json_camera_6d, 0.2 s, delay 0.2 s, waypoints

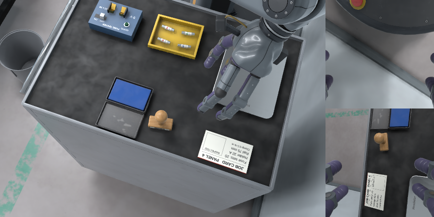R 114 -47 734, -44 51 74, 18 -76 62, 111, tips 22 -67 176, 22 63 177, -22 63 177, -22 -63 176. L 651 -490 1686, 0 43 90, -24 -88 42, 151, tips 22 87 176, 22 -87 176, -22 -87 176, -22 87 176. Camera 1821, 3 -35 -94
{"right": {"position": [0.114, -0.047, 0.734], "rotation": [-0.882, -0.404, -0.242, 0.177, -0.761, 0.625], "gripper": 0.111, "thumb": [0.022, -0.067, 0.176], "index": [0.022, 0.063, 0.177], "middle": [-0.022, 0.063, 0.177], "ring": [-0.022, -0.063, 0.176]}, "left": {"position": [0.651, -0.490, 1.686], "rotation": [-0.971, 0.217, -0.097, -0.238, -0.878, 0.416], "gripper": 0.151, "thumb": [0.022, 0.087, 0.176], "index": [0.022, -0.087, 0.176], "middle": [-0.022, -0.087, 0.176], "ring": [-0.022, 0.087, 0.176]}}

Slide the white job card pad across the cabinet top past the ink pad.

{"right": {"position": [0.125, -0.031, 0.748], "rotation": [-0.870, -0.266, -0.415, -0.071, -0.765, 0.640], "gripper": 0.117, "thumb": [0.022, -0.069, 0.176], "index": [0.022, 0.068, 0.175], "middle": [-0.022, 0.068, 0.175], "ring": [-0.022, -0.068, 0.175]}, "left": {"position": [0.651, -0.490, 1.686], "rotation": [-0.971, 0.217, -0.098, -0.238, -0.878, 0.416], "gripper": 0.151, "thumb": [0.022, 0.087, 0.176], "index": [0.022, -0.087, 0.176], "middle": [-0.022, -0.087, 0.176], "ring": [-0.022, 0.087, 0.176]}}
